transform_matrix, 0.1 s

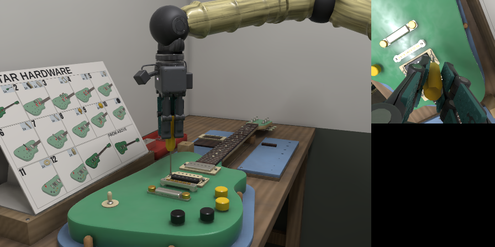R 767 -182 166, 0 0 -100, 59 -81 0, 20. Base. Camera 469 568 379, 32 -92 -24, -94 -33 0
matrix: 0.809 0.588 0.004 0.767 0.588 -0.809 0.001 -0.182 0.004 0.002 -1.000 0.166; gripper: 0.020
base: 0.000 0.000 0.000

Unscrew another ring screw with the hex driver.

matrix: 0.933 0.359 -0.001 0.767 0.359 -0.933 0.000 -0.180 -0.001 0.000 -1.000 0.174; gripper: 0.000
